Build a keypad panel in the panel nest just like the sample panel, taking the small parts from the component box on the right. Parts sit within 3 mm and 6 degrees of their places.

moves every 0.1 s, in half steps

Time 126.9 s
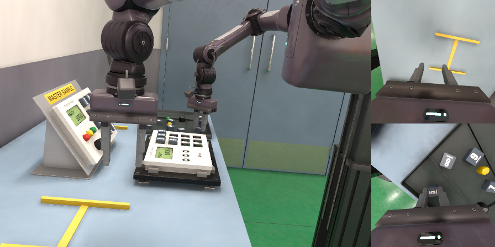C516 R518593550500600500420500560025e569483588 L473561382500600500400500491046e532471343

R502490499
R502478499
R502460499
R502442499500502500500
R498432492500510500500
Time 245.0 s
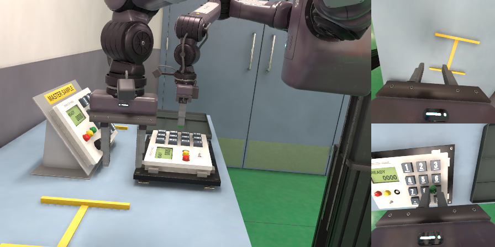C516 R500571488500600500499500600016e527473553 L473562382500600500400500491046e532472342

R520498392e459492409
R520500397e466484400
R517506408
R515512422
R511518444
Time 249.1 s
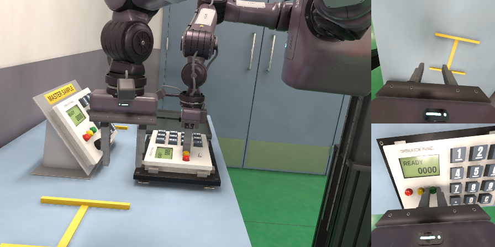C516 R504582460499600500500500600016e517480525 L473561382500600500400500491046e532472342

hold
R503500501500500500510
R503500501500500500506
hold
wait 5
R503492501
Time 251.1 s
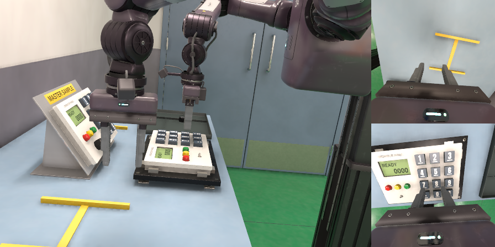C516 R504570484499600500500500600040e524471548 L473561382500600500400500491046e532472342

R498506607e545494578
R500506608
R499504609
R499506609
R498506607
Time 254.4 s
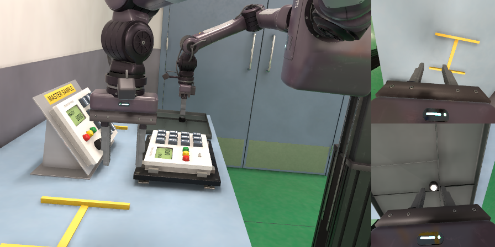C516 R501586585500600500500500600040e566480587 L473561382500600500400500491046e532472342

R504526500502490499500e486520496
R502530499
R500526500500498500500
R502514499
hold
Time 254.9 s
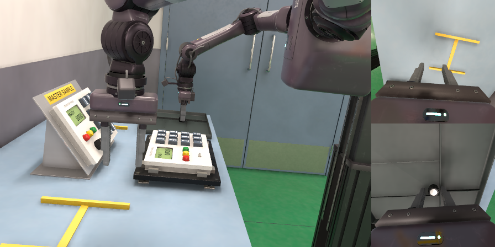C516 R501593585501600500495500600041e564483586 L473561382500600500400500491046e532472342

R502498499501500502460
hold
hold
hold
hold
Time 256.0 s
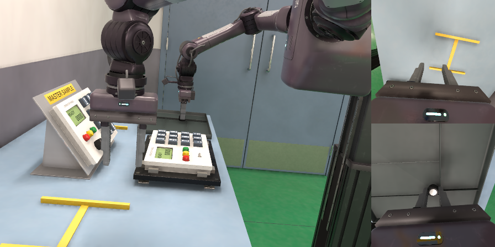C516 R501590585500600501495499600026e565483586 L473561382500600500400500491046e532472342

R503440496
R506430486499500498500
R507430469
R508444446
R508462426
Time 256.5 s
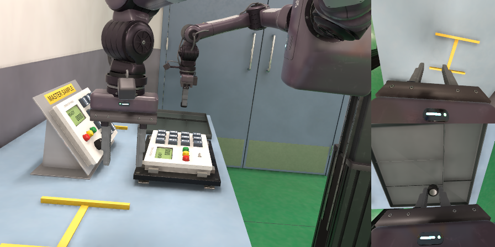C516 R502574578500600500495500600026e570478588 L473561382500600500400500491046e532472342

R510480407
R512492394e473492492
R514496389500502500500e464492487
R514496389498502501500e460494485
R514496389e449498477
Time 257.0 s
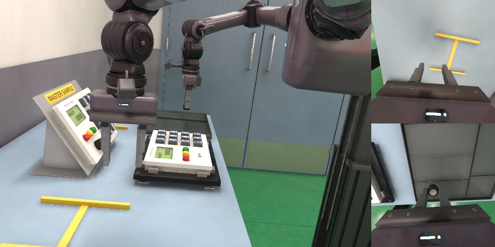C516 R504571550500600501496499600026e563476586 L473562382500600500400500491046e532472342

R512496390e443496473
R515496391500502500500
R515496391
R512496390e430496453
R512496390e425482440
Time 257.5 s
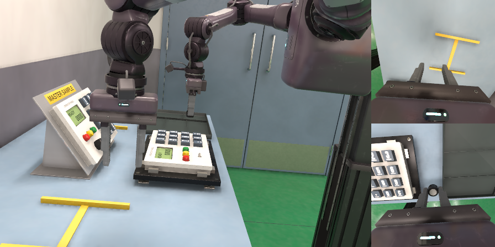C516 R507570519500600501496499600026e546475576 L473562382500600500400500491046e532472342

R515496391497502499500e428482432
R513496392e432488427
R513496392e435482414
R513496391e439484405
R513496392500502500500
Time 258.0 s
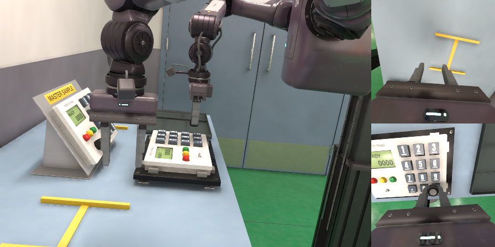C516 R510569489500600500497500600026e527470554 L473562382500600500400500491046e532472342

R515496391
R516496392e463496400
R513498396e473484397
R511504409499500503500e481496408
R510512425e487512428
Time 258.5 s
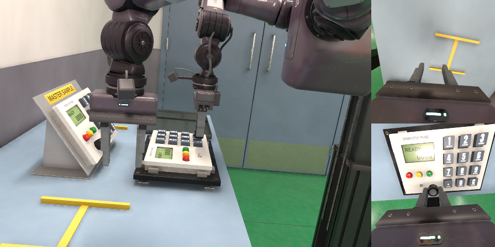C516 R513569460500600500498500600026e518470527 L473562382500600500400500491046e532472342

R509518448498502501500e493518447
R506520468
R504518486
R504514498
hold
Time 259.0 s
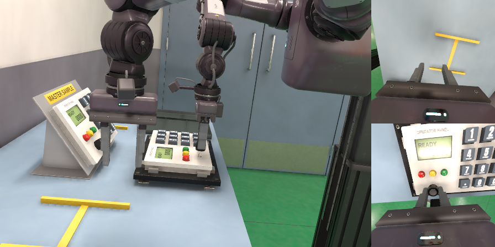C516 R514574451500600500499500600026e517474518 L473562382500600500400500491046e532472342

hold
R501500502
hold
hold
R505500504
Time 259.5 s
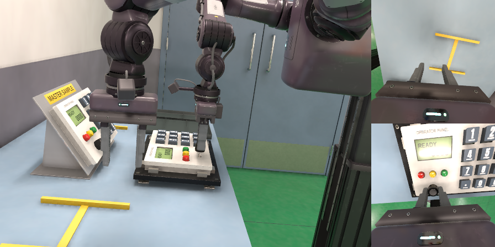C516 R513575451500600500499500600026e517474518 L473562382500600500400500491046e532472342

R503502505
R502506504
R502508504
R503510501
R503510501
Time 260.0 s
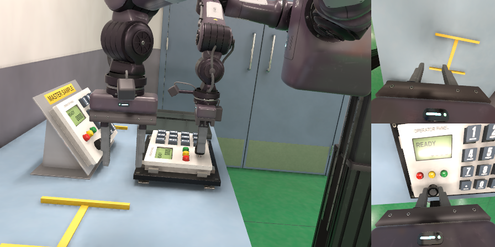C516 R513577452500600500499500600026e516475518 L473562382500600500400500491046e532472342

R503510501
R501510502500500500500
R501508502
R503508501
R503514501
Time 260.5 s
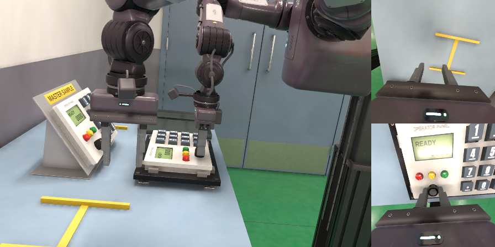C516 R513579452500600500499500600026e516476517 L473561382500600500400500491046e532472342

R501518502
R501520502
R500500500
R501500502
hold
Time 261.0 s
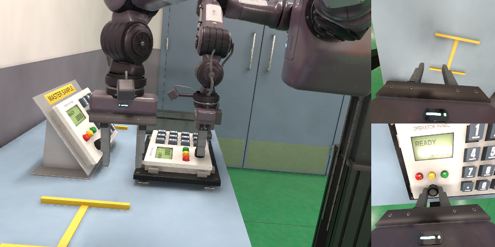C516 R513579452500600500499500600026e516477518 L473562382500600500400500491046e532472343

hold
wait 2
R501500502500500500510
R501500502500500500508
hold
hold
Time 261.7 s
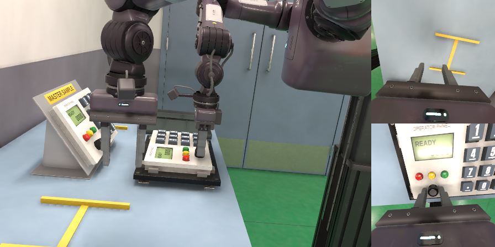C516 R513579452500600500499500600036e516477518 L473562382500600500400500491046e532472342

hold
hold
hold
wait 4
R502500504
hold
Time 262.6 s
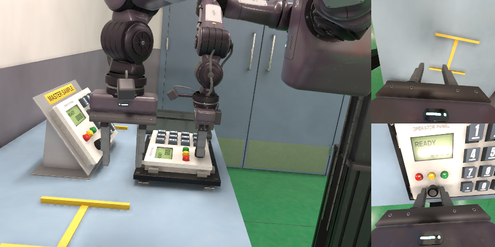C516 R513579452500600500499500600034e516477518 L473562382500600500400500491046e532472342

hold
R504492503
R504482503
R502470504
R501460506
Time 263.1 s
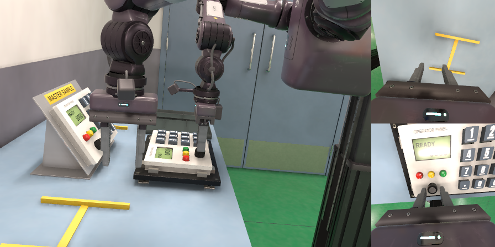C516 R513575452500600500499500600034e516475519 L473562382500600500400500491046e532472342

R499452519
R495450534501500502526
R493456556
R490464575
R484472590
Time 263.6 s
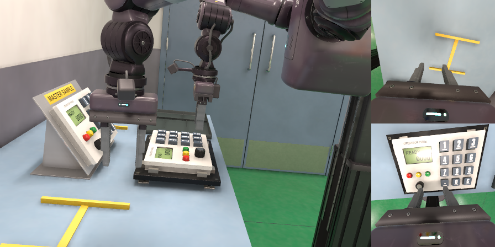C516 R511563466499600500499500600058e519467532 L473562382500600500400500491046e532472342

R482478600
R483480601e536476582
R485480600
R484478599
R483480597
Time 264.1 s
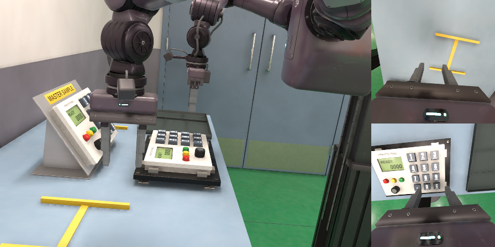C516 R506558493499600500499500600060e531462555 L473562382500600500400500491046e532472342

R486482584
R489486569
R494490548
R497494529
R500496513
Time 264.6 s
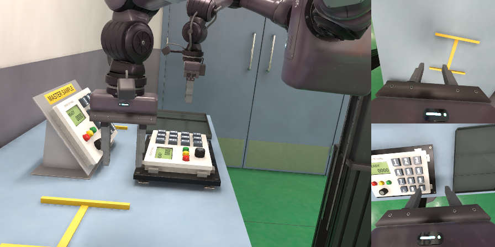C516 R503555507500600500499500600060e540461567 L473562382500600500400500491046e532472342

hold
hold
hold
hold
hold
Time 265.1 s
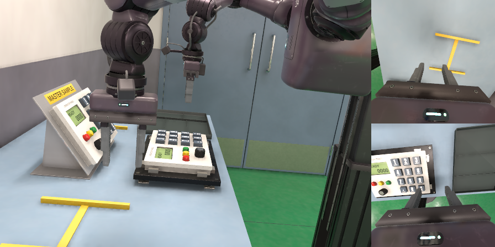C516 R503555508500600500499500600060e540461567 L473562382500600500400500491046e532472342

hold
hold
hold
hold
hold
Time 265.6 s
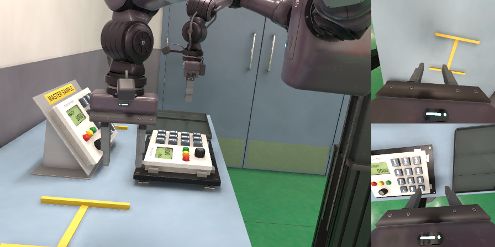C516 R503555508500600500499500600060e540461567 L473562382500600500400500491046e532472342

done
